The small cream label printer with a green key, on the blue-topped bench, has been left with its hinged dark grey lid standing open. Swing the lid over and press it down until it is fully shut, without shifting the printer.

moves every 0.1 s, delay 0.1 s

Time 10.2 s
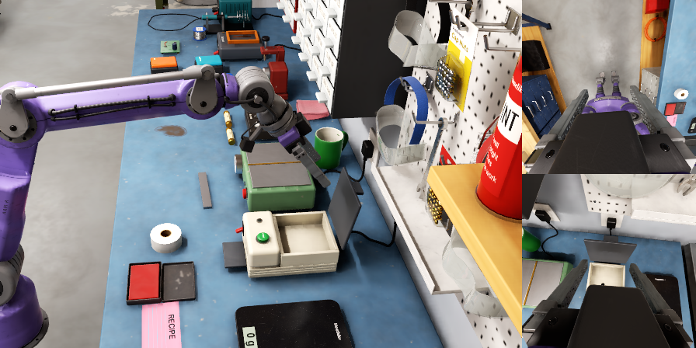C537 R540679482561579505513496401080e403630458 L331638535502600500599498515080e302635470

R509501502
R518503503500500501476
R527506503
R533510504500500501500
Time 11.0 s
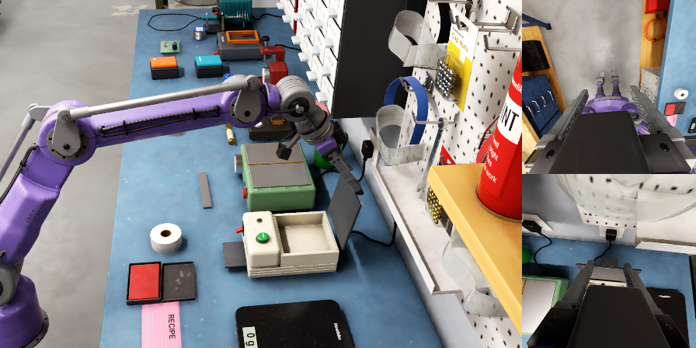C537 R559686485558581505514496401056e423640460 L331638535502600500599498515080e302635470

R509513502
R499507500
R492503499
R488501498500500500482
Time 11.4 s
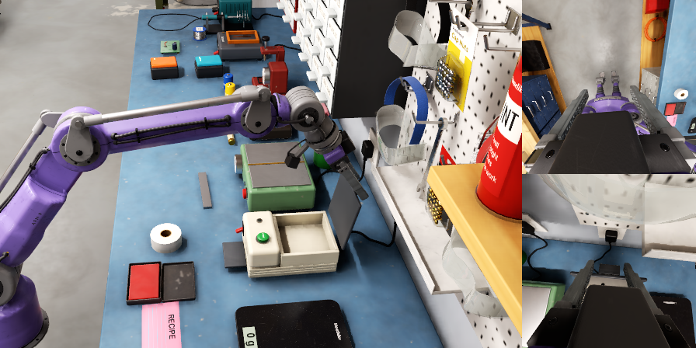C537 R562691485558581505514496401056e427644461 L331638535502600500599498515080e302635470

R485500498
R483499497
R478499496499500500500
R472500497
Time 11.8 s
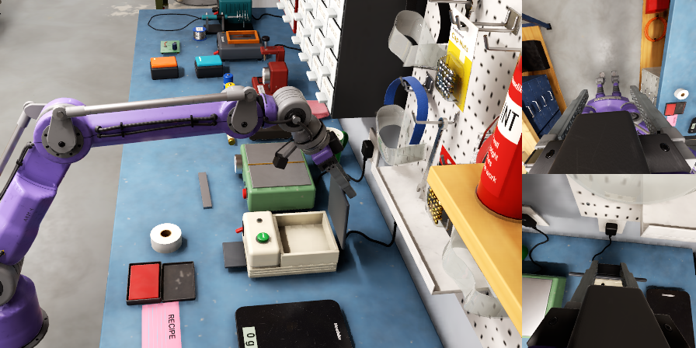C537 R555690484558581505514496401040e421639460 L331638535502600500599498515080e302635470

R469502497
R469505497
R469508497
R470512496
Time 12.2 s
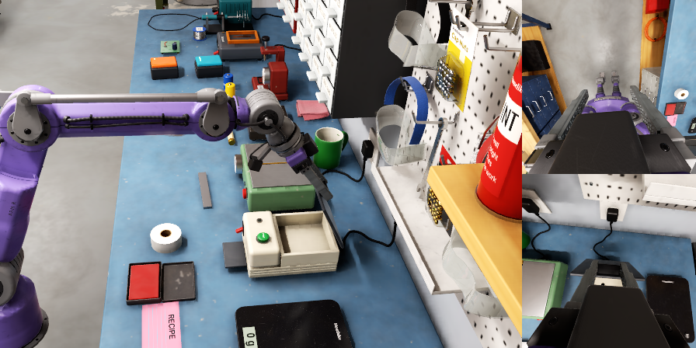C537 R542692482559581504513496401040e408632459 L331638535502600500599498515080e302635470

R471515496
R472518496
R475520496
R479521497
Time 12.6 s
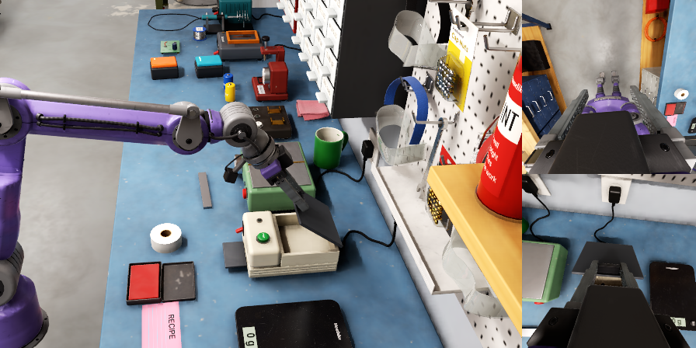C537 R530699481559581505514496401040e397628458 L331638535502600500599498515080e302635470

R484520498
R487519498
R490517499
R493515499
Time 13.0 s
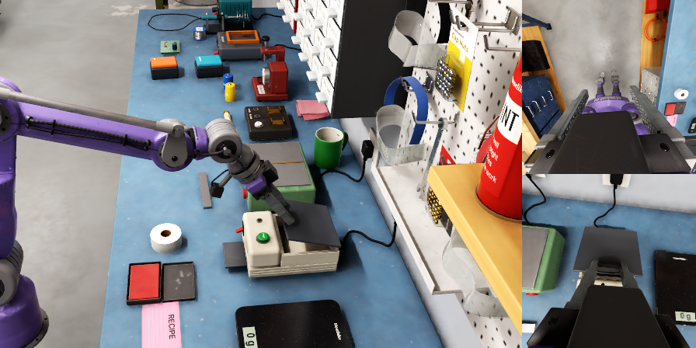C537 R524708480559581505514496401040e393627457 L331638535502600500599498515080e302635470

R495512500
R496510500
R497508500
R497506500
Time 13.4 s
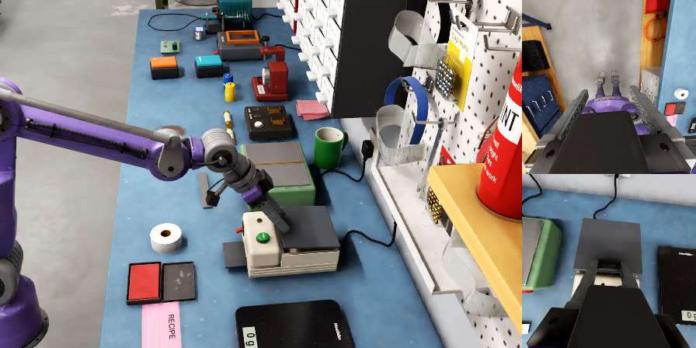C537 R522713480559581505514496401040e393627457 L331638535502600500599498515080e302635470

R498504500
R498503499
hold
R499501499
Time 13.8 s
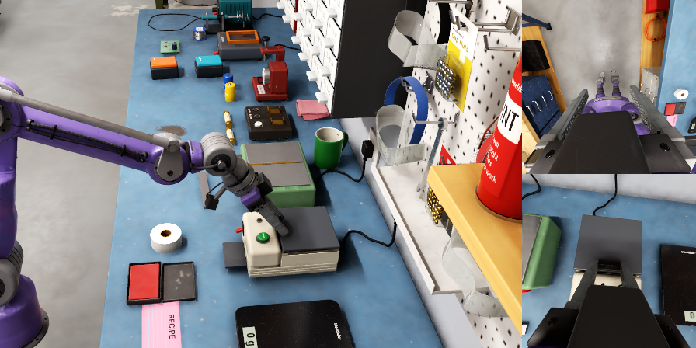C537 R521715480559581505514496401040e393627457 L331638535502600500599498515080e302635470

R499501499
R499501499
R499501499
hold
R499503499
R500504499
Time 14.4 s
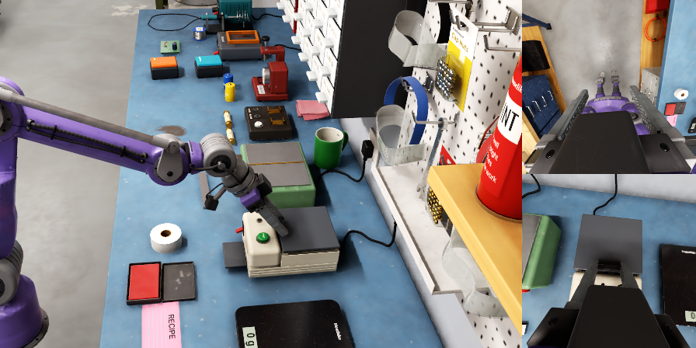C537 R521715480559581505514496401040e393628457 L331638535502600500599498515080e302635470

hold
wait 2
R500501499500500501514
R500500499500500501520
hold
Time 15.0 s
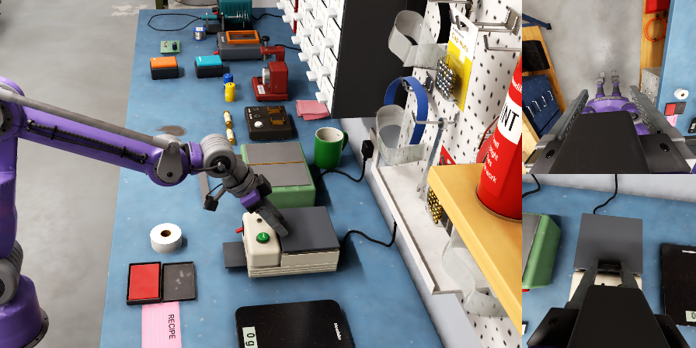C537 R521716480558581505514496401040e393628457 L331638535502600500599498515080e302635470

R500499499500500500523
R500497499
R500493499500500500510
R497485499
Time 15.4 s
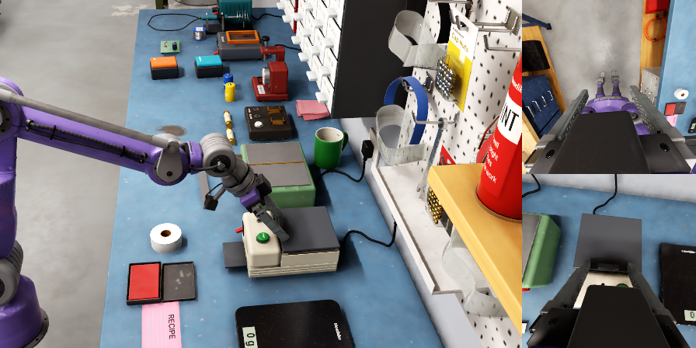C537 R521715479558581505514496401077e393627457 L331638535502600500599498515080e302635470

R493476499
R489466499
R485460498
R483461497
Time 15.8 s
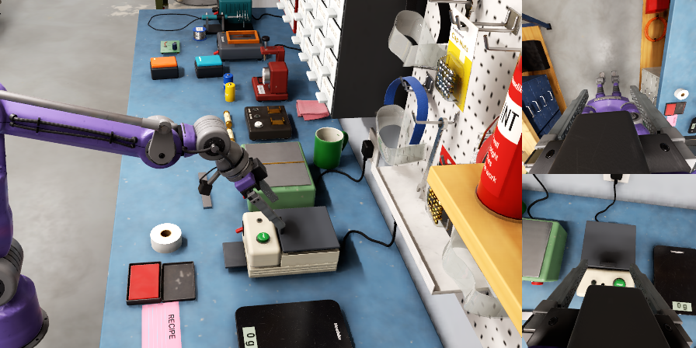C537 R517703479558581505514496401080e387626456 L331638535502600500599498515080e302635470

R484466497
R488476498
R493486499
R497494499
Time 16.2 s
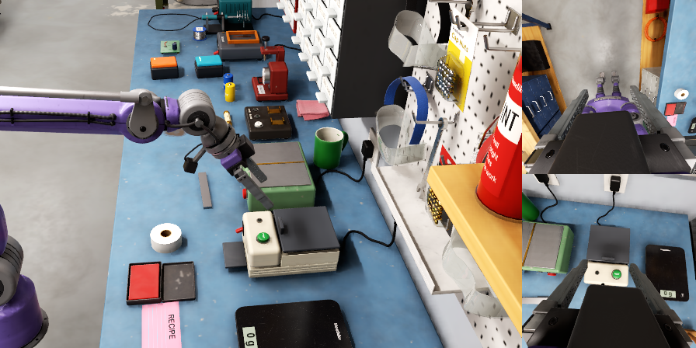C537 R511690478558581505514496401080e377625454 L331638535502600500599498515080e302635470

hold
R500500500
hold
hold
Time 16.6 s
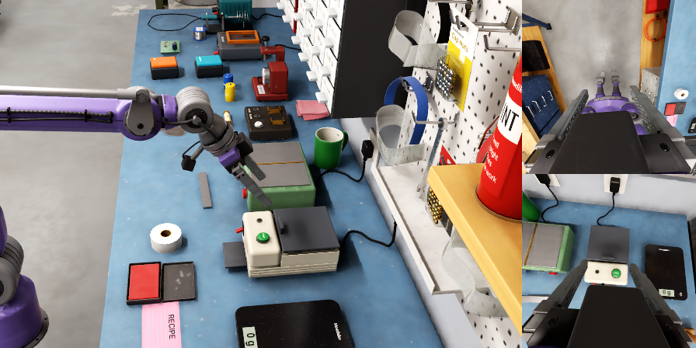C537 R510689478558581505514496401080e376625453 L331638535502600500599498515080e302635470

hold
hold
hold
hold
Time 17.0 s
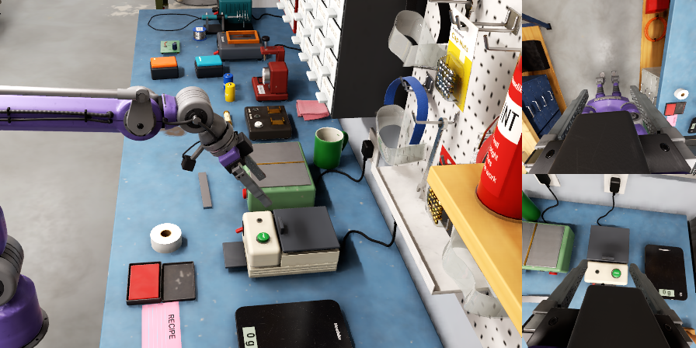C537 R510689478558581505514496401080e376625453 L331638535502600500599498515080e302635470

done
